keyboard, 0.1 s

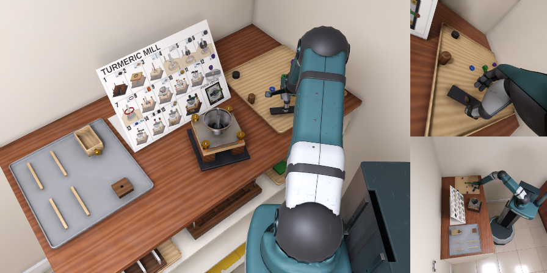R 274 970 918, 7 100 -1, 8 1 100, 47, tips 15 15 124, 24 78 126, 7 78 125. Base. Camera 1029, -1 78 62, 100 1 0

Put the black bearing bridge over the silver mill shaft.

> d1 f1
